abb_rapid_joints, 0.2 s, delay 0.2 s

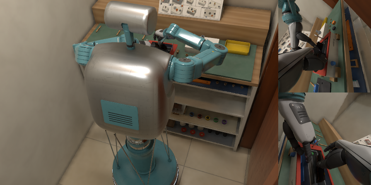R joints 77 28 -75 105 47 -56 33, 536 11 905, 14 14 -98, 68 71 20, 23, tips 20 33 127, 21 97 125, 6 45 117. L joints 60 41 -69 128 26 -71 25, 474 87 866, 33 13 -93, -63 77 -12, 0, tips 33 -78 94, 29 -110 121, 5 -40 64. Torso joints 249. Base. Camera -765 -413 1984, 60 29 -74, 32 -94 -10
T_ROB_R: MoveAbsJ [76.9,27.9,-75.0,105.1,46.5,-56.0,32.6], vmax, fine, tool0;
T_ROB_R: g_MoveTo 22.5;
T_ROB_R: Set_thumb [19.8,33.3,126.7];
T_ROB_R: Set_index [21.1,97.0,125.2];
T_ROB_R: Set_middle [5.6,44.5,117.3];
T_ROB_L: MoveAbsJ [59.6,40.8,-68.7,128.1,25.7,-70.7,24.6], vmax, fine, tool0;
T_ROB_L: g_MoveTo 0.0;
T_ROB_L: Set_thumb [32.5,-77.9,94.4];
T_ROB_L: Set_index [29.2,-110.2,120.9];
T_ROB_L: Set_middle [5.3,-39.9,64.4];
Set_torso [249.2];
Set_base [0.0,0.0,0.0];

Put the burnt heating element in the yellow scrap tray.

T_ROB_R: MoveAbsJ [76.9,27.8,-75.0,104.8,46.7,-55.9,32.4], vmax, fine, tool0;
T_ROB_R: g_MoveTo 0.8;
T_ROB_R: Set_thumb [10.3,56.6,117.0];
T_ROB_R: Set_index [21.2,97.1,125.1];
T_ROB_R: Set_middle [4.5,38.6,112.8];
T_ROB_L: MoveAbsJ [60.1,39.8,-69.7,126.4,26.5,-72.8,23.9], vmax, fine, tool0;
T_ROB_L: Set_thumb [32.4,-77.8,94.6];
T_ROB_L: Set_index [28.2,-98.2,124.8];
T_ROB_L: Set_middle [5.3,-39.9,64.3];
